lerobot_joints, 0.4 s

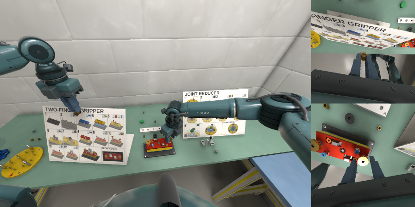R joints 87 18 -109 91 -93 70 -151, 448 -42 99, 0 0 -100, 70 -71 0, 34. L joints 120 72 -105 111 103 -100 39, 393 349 329, 0 0 -100, -1 -100 0, 12. Torso joints 455. Base. Head 5 38. Camera 115 8 595, 78 7 -62, 9 -100 0
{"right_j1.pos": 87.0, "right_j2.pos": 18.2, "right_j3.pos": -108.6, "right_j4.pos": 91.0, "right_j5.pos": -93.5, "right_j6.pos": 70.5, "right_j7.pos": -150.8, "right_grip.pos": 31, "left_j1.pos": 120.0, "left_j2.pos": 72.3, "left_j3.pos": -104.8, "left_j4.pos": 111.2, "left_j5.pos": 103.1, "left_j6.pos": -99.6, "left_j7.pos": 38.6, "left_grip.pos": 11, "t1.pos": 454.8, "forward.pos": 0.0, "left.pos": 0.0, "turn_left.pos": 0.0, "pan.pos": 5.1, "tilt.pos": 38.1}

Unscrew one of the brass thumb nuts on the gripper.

{"right_j1.pos": 86.8, "right_j2.pos": 18.2, "right_j3.pos": -108.5, "right_j4.pos": 90.9, "right_j5.pos": -93.6, "right_j6.pos": 70.6, "right_j7.pos": -120.3, "right_grip.pos": 31, "left_j1.pos": 119.9, "left_j2.pos": 72.3, "left_j3.pos": -104.9, "left_j4.pos": 111.3, "left_j5.pos": 103.0, "left_j6.pos": -99.5, "left_j7.pos": 38.6, "left_grip.pos": 0, "t1.pos": 455.8, "forward.pos": 0.1, "left.pos": 0.1, "turn_left.pos": 0.0, "pan.pos": 5.0, "tilt.pos": 38.1}
